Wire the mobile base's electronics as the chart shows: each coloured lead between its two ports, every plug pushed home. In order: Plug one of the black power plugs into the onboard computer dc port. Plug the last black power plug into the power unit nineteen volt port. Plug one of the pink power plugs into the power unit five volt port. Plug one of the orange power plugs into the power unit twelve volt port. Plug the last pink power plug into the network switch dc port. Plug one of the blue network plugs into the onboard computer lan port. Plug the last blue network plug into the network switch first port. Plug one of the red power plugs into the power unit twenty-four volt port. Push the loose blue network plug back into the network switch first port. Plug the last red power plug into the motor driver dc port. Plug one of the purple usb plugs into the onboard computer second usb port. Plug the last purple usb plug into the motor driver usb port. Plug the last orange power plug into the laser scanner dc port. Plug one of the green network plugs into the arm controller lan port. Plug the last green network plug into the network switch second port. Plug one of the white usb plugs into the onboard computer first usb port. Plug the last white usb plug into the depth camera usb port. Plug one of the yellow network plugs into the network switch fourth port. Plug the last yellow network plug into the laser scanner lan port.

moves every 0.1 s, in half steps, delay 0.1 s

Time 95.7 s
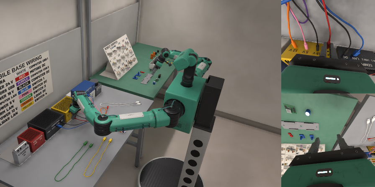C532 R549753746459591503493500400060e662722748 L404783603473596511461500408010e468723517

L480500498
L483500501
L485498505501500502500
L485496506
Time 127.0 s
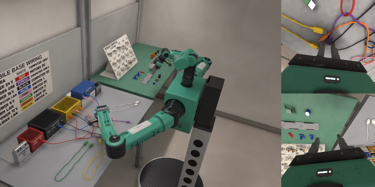C532 R549753746459591503493500400060e662721748 L467792570512599503474500597021e489725480

L484500494
L484500494
L489500496
hold
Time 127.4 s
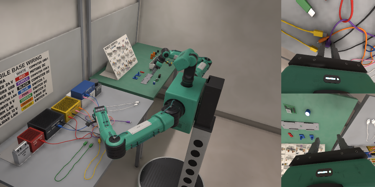C532 R549753746459591503493500400060e662721748 L463792569512599504474500597021e489726480

hold
hold
hold
L498500496500504500500
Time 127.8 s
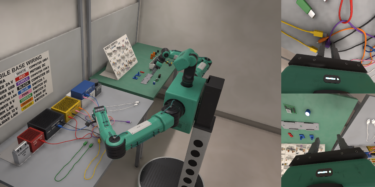C532 R549753746459591503493500400060e662721748 L463792569512599504474500597021e489726480

L495500493500508500479
hold
hold
hold
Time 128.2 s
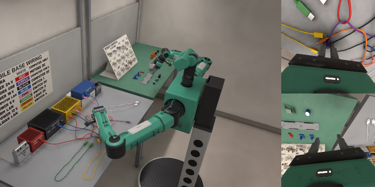C532 R549753746459591503493500400060e662721748 L462792568512599503477500597015e489726480

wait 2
L499476498500498500500
L495452498500492500500
L486442497500476500500
L475442498499460498500e499478498
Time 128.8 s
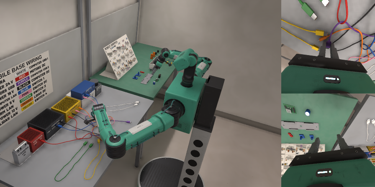C532 R549753746459591503493500400060e662721748 L461786568512599504473500596015e489724480

L463442496501444497500e498476501
L457438497501436497500
L455438496501432497500
L452440495503432497500
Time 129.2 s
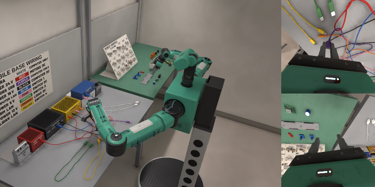C532 R549753746459591503493500400060e662721748 L453774567511599509436500577015e489720479

L447452494504432498500
L442464492502430499500
L436480493502430499500
L430490493503432501500e491492510
